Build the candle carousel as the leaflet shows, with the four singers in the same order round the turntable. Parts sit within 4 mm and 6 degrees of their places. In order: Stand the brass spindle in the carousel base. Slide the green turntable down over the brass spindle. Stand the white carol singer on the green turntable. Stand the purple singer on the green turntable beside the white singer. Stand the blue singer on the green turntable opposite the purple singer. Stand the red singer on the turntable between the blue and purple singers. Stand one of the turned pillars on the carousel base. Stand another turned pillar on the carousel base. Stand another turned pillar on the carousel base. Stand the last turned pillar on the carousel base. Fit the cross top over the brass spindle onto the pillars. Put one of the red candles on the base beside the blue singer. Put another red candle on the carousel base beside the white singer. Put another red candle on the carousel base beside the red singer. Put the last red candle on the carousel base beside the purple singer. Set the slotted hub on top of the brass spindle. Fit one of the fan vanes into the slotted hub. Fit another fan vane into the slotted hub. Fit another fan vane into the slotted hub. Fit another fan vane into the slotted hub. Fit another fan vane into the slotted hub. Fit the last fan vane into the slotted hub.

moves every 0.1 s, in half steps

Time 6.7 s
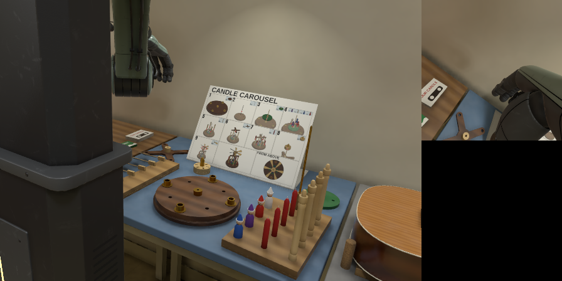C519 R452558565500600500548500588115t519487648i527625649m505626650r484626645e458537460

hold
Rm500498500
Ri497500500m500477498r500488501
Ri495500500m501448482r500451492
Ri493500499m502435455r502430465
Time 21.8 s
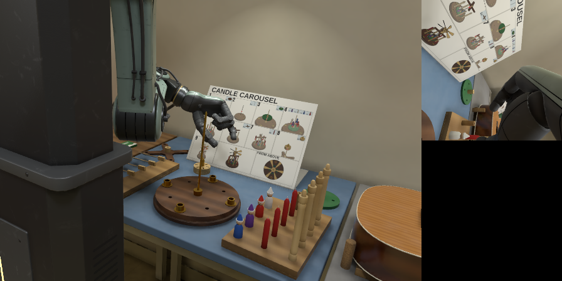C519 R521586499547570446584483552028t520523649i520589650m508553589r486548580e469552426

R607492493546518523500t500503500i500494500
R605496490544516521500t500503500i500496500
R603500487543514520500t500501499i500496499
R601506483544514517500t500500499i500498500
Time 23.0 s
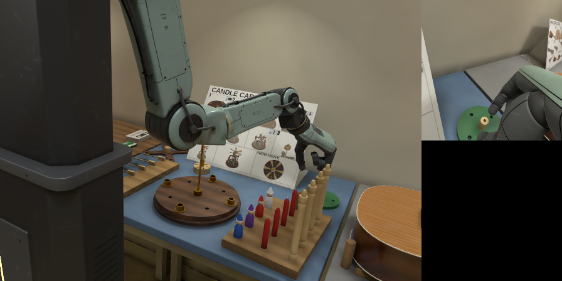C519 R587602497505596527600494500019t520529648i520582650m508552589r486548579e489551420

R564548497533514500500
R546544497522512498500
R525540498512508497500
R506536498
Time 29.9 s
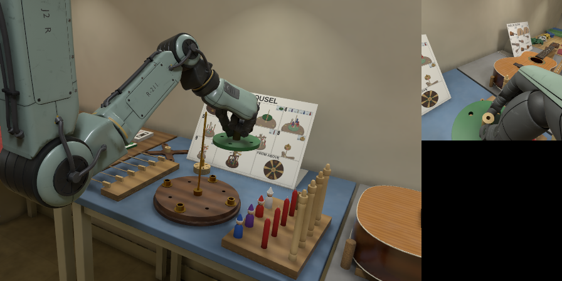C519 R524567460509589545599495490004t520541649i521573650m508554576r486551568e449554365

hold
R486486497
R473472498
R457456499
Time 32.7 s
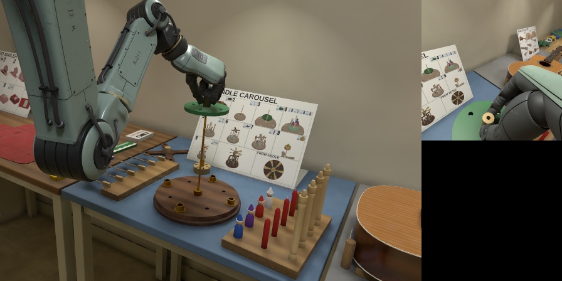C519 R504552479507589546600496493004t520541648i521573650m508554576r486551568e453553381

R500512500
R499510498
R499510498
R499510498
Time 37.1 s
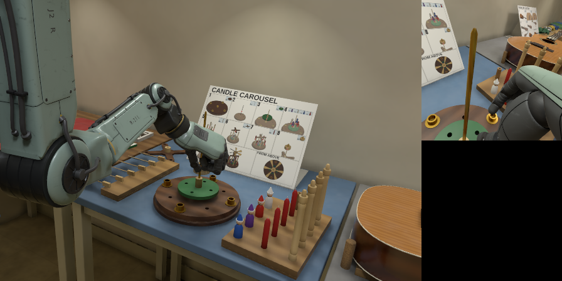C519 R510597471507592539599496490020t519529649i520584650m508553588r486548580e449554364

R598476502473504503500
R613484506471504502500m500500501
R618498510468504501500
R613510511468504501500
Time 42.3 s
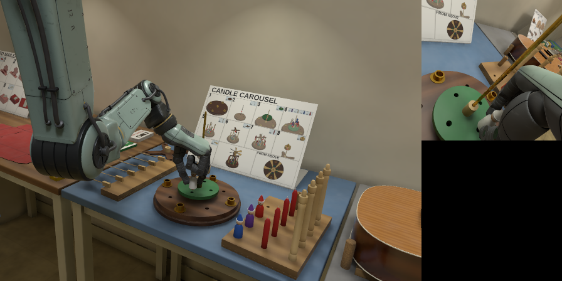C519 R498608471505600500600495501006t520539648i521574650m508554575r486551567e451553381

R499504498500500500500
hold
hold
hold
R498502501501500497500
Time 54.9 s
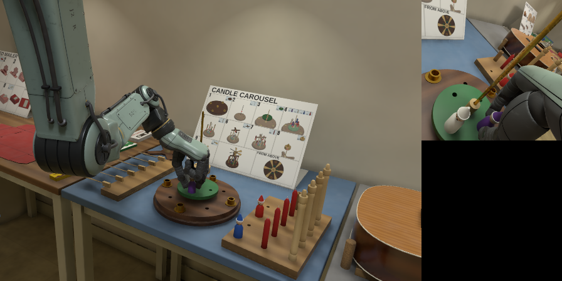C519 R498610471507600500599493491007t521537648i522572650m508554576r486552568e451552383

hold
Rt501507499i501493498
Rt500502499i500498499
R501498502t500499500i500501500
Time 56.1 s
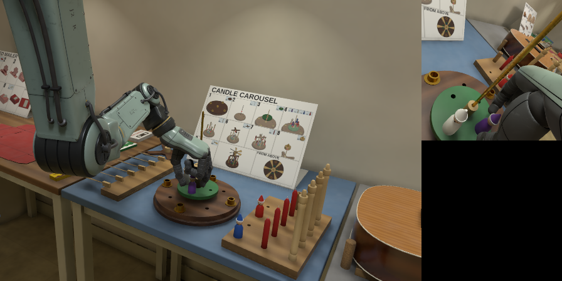C519 R498608471507600500599493491020t520528648i521583650m508552583r486549575e451552383

R500454500m499501507r500499505
R500446500500502500500m500500503
R504450495500504500500m500501503r500500502
R510460486498508501500
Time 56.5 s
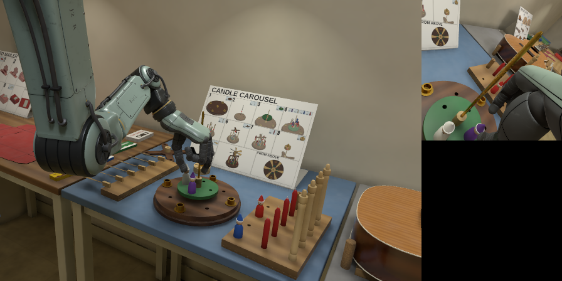C519 R499597470507600501599493489020t519529648i520584650m508552588r486548579e451552384

R526468467500518500500
R542472447500530500500
R557478429500540500500
R570486416500546500500
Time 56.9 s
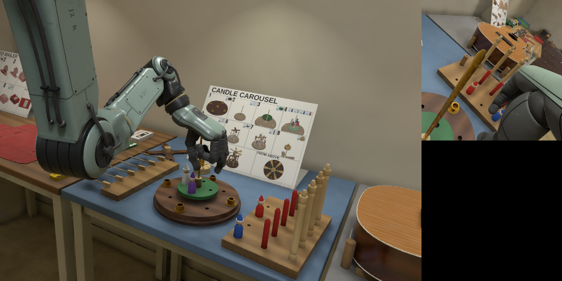C519 R509591457506600500593494465020t519529648i520584650m508553589r486548579e453553382

R575502410500550500500
R575516412498550501500
R564532426497544502500
R551542442496536500500
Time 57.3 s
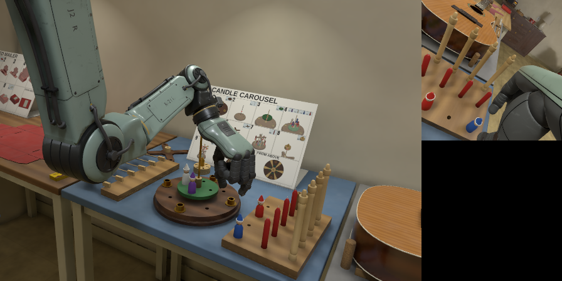C519 R524596439504600497576496435020t519529648i520584650m508553590r486548579e457553381

R535548459497526499500
R522546472497518499500
R512540485
R504530495
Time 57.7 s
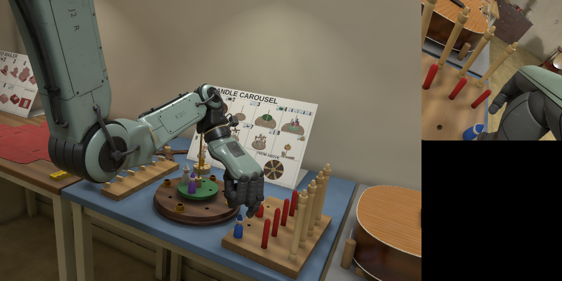C519 R529606434503600496568495427020t519529648i520584650m508553590r486548579e459552381

R500516500
R498506501500500500500
hold
hold
R501514502
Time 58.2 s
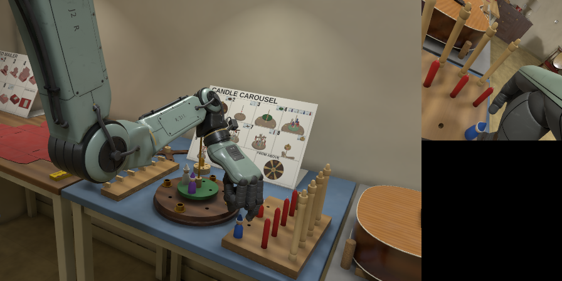C519 R529607434503600495568494427020t519529648i520584650m508553590r486548579e459552381

R503530501502502499500
R503542501
R501544502
R501536502
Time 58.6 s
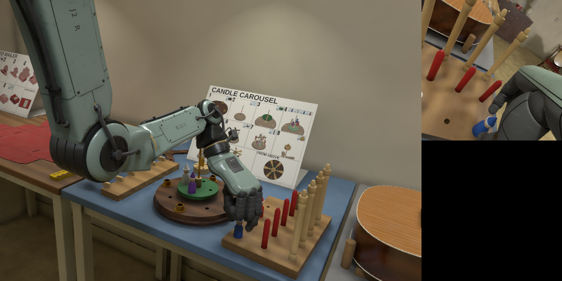C519 R529615434504600496567495426020t519529648i520584650m508553590r486548579e459552382

R500526500t500501500i500497500
R500514500t500504500i501494500
hold
Rt500504500i501494500
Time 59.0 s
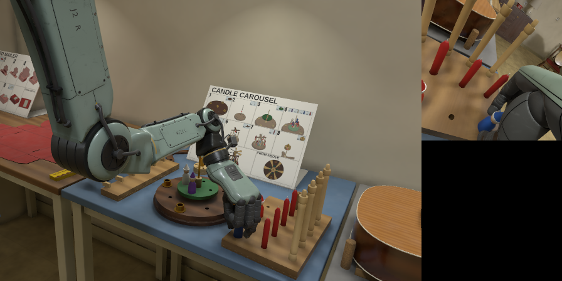C519 R529619434504600496568495426015t520532648i521579650m508553590r486548579e459552382

Rt500503500i500494500
R499500498t500503500i500495500
Rt500503500i501494500
Rt500504500i501494500
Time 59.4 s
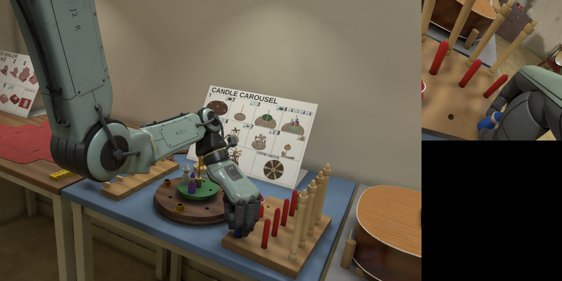C519 R529619434504600496568495426009t520535649i521573650m508553590r486548579e459552382

Rt500499500i500499500
Rt500503499i500496498m500500499
Rt501508498i501493497m500500496r500501497
R500496500t501511498i502490497r500500496
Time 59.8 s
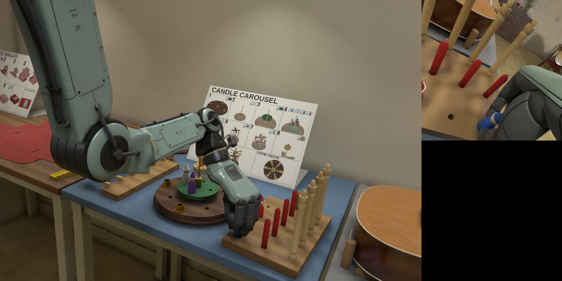C519 R529619434504600496568495426008t520535648i521571650m508553588r486548579e459552382

R500490500m500500496
R500484500m500500496r500500497
R498480501500498500500t501510497m500500496r500500497
R498472504500492500500m500500496r500500497
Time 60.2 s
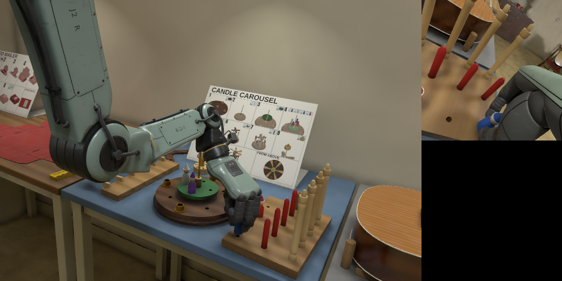C519 R529616434504600496568495427007t520536649i522571650m508553583r486549574e459552382

R496468509500484500500m500500496r500501497
R493472519500468500500i501490497m500500496r500501497
R490478530500452500500
R489482538500438500500t501509498m500500497r500501497
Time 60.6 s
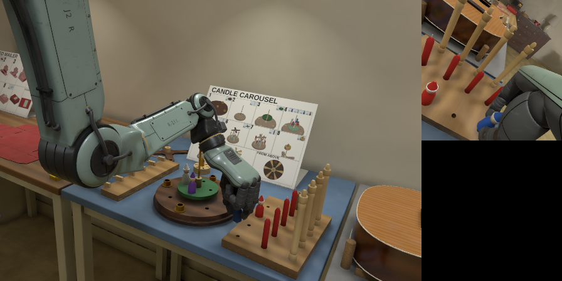C519 R528610439504600497583495445007t520536648i522571650m508553578r486549570e456553377

R486484542502428499500
R485488543502424499500
R486490545503424501500m500501499r500502499
R487490544503426501500
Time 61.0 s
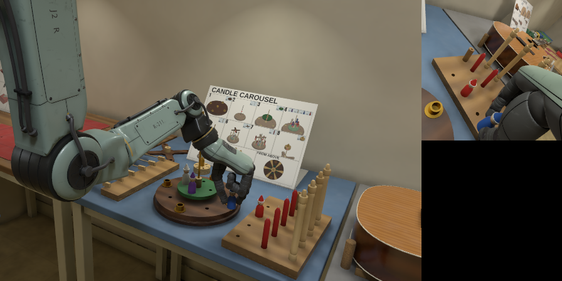C519 R524607447505600499599495491007t520536648i521571650m508553576r486550568e451554368

R487492544504430500500
R488494541504434500500
R490494540503438501500
R490494537503442501500
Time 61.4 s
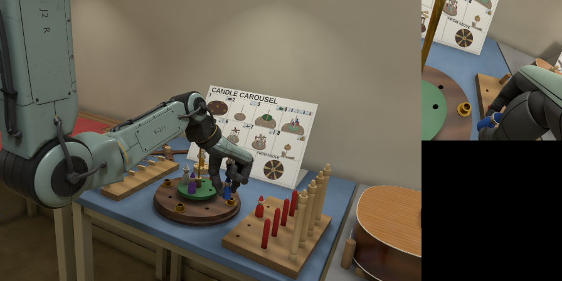C519 R521605458504600503588495548007t520536648i521571650m509554576r486552568e449554365

R492496536503442501500
R492496536503442501500
R492496536504444502500
R491494539502444503500
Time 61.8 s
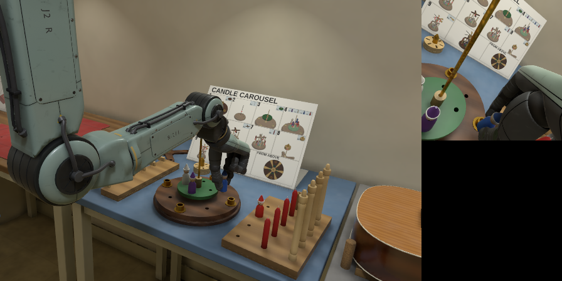C519 R519604464503600504563495577007t520536648i521571650m509554576r486552568e451554368

R490494537501444502500
R491492539501440502500
R489494542501436502500
R490494547502432503500
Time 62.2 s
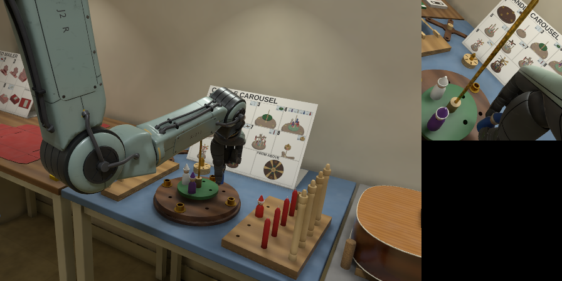C519 R516603472500600505523495597007t520536648i521571650m509554576r486552568e459553376

R488494548500428504500
R485494547499424503500
R481494548500424500500
R478496540500428500500
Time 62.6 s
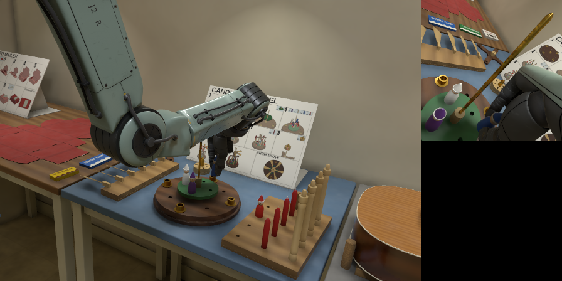C519 R512602484497600504461495592007t520536648i521571650m509554576r486552568e474547392

R473500529500434500500
R474504519503444501500
R476510511503456501500
R482518505502470499500
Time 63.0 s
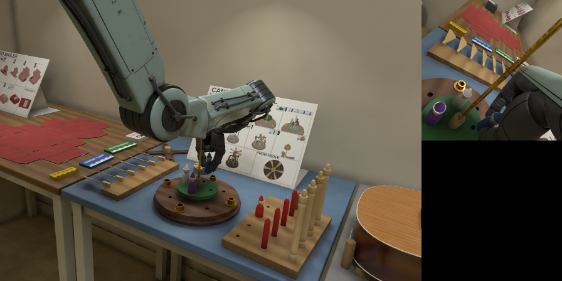C519 R507603488497600504426495567007t520536648i521571650m509554576r486552568e481541404

R490524504500486500500
R497522502500496500500
hold
hold
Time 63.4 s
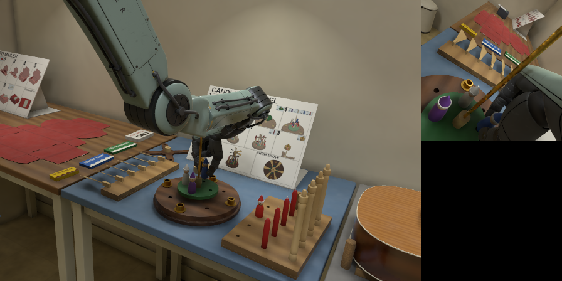C519 R506607488497600504421495561007t520536648i521571650m509554576r486552568e482539406

hold
hold
R499502498501500502500
R498504497502500503500
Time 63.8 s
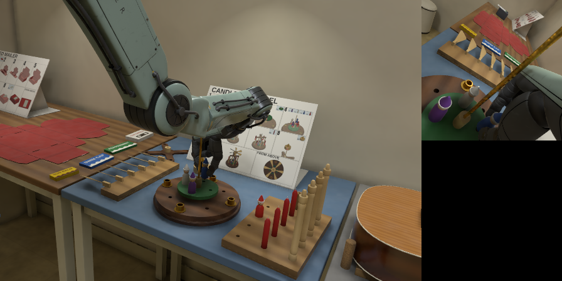C519 R506607488496600504421494561007t520536648i521571650m509554576r486552568e482539406

R498506497500500504500
R499508498
R500508500
R500508500
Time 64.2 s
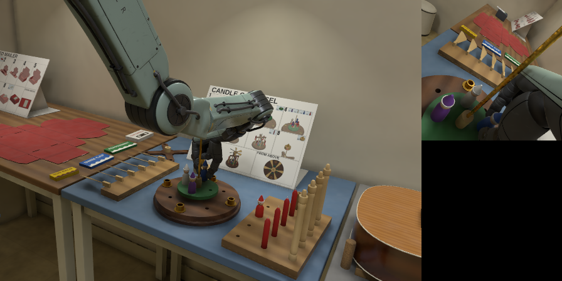C519 R505609488494600504421493561007t520536648i521571650m509554576r486552568e483539406

R500508500
R500508500
R500506500
hold
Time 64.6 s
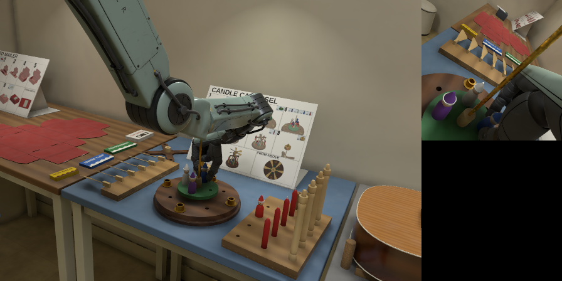C519 R505611488494600504421493561007t520536648i521571650m509554576r486552568e483539406

hold
hold
Rt501505499i501496499
R500498500t501500500i500499500
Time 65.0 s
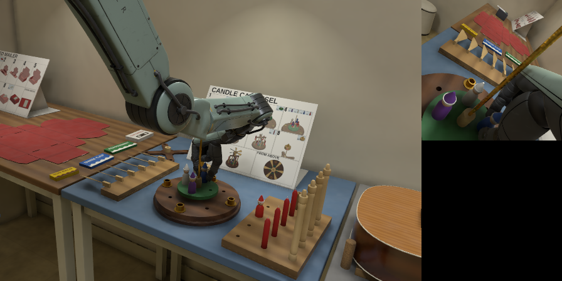C519 R505611488494600504421493561008t520536648i522571650m509554576r486552568e483539406

Rt500499500i500501500
hold
Rt500499500i500501500
Rt500499500i500501500
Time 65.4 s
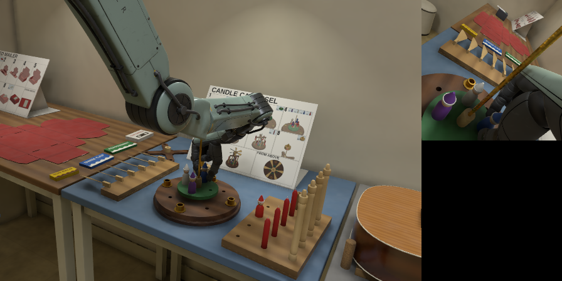C519 R505610488494600504421493561010t520534649i521573650m509554576r486552568e483539406

Rt500495500i499505500m500500501r500500501
R500498500t499492500i498511500m500501504r500498505
R500486500t500494500m500499508r500499506
R500470500t500498500m500496507r500499506
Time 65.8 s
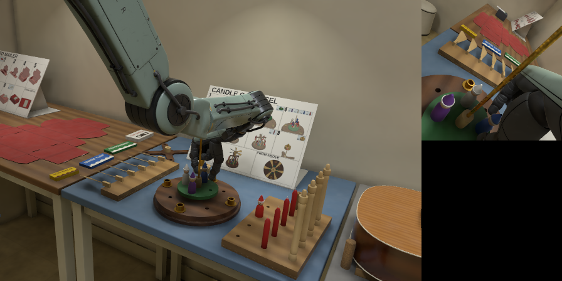C519 R505609488494600504421493561022t519527649i520582650m509554580r486551572e483539406

R500452500t500501500m499498507r500499506
R501440497500502500500m499501504r500498505
R505446497500512500500m499502504r500498504
R512458492498524501500m500500503
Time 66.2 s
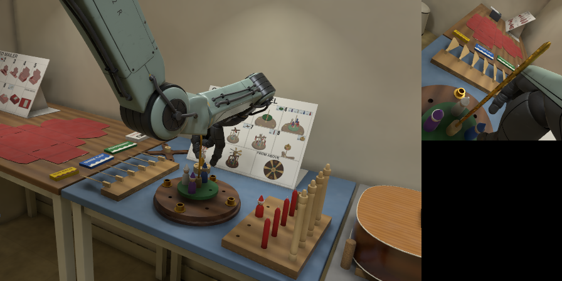C519 R506597487495600505426493566021t520528649i520585651m508553587r486549579e481541403

R521472489499540503500m500500502
R530484483499554503500m500500502r500500501
R536492475498566501500
R540496470500572500500
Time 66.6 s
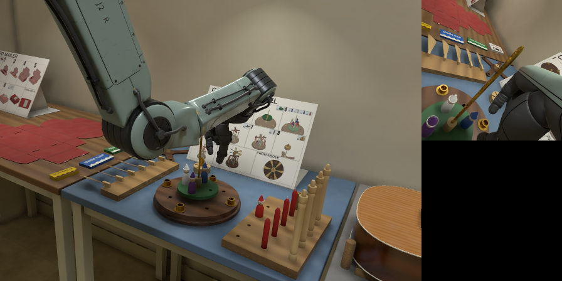C519 R513593483496600506461493592021t520528649i520585651m508552589r486548580e476546394

R539500468500572500500
R539502468499572498500
R540502470499574498500
R540502470500574500500
